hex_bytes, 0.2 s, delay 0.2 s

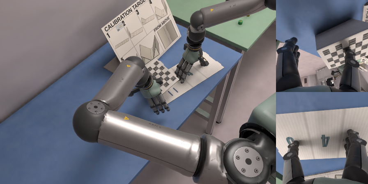R 199 1003 929, 0 100 0, -81 -1 -59, 126, tips 0 -76 144, 23 75 147, 0 75 147, -23 75 146. L 30 924 730, 31 89 33, -20 -28 94, 126, tips 0 77 145, 23 -74 147, 0 -74 147, -23 -74 147. Base. Camera 1020, -4 78 63, 100 6 0

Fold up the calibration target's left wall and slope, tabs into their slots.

8008047FF80080080010280080180C8007F680C8008008008008008009618388067CE763CB01848007A7807800854802800854802800854802800800800
